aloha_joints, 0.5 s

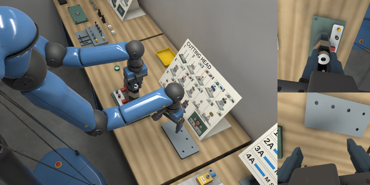R joints 28 16 89 0 -105 -28, 479 -430 132, 0 0 -100, 0 -100 0, 94. L joints -47 44 57 0 -101 -66, 490 -219 210, 0 0 -100, -92 38 0, 24. Torso joints 832. Base. Camera -49 -723 1105, 46 41 -79, 67 -74 0
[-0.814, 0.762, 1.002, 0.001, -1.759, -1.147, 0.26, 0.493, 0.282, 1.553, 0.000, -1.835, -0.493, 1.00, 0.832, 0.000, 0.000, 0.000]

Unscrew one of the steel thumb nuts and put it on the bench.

[-0.816, 0.718, 1.119, 0.010, -1.823, -1.143, 0.00, 0.492, 0.281, 1.556, -0.001, -1.836, -0.493, 1.00, 0.832, 0.000, 0.000, 0.000]
